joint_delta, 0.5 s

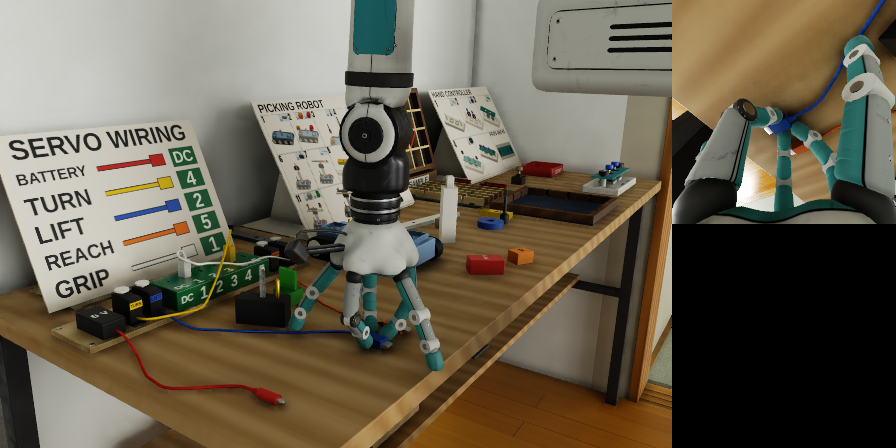R joints -29 56 122 1 2 101, 379 181 15, 0 0 -100, 30 -96 0, 18, tips 0 -17 144, 96 -31 142, 10 14 144, -10 14 144, -99 -32 140. Torso joints 799. Base. Camera -129 661 342, 75 -61 -26, -64 -77 0

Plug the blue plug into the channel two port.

R498503501505496496511t500494503i515495488m503505503r497505502l488496491 B500500500
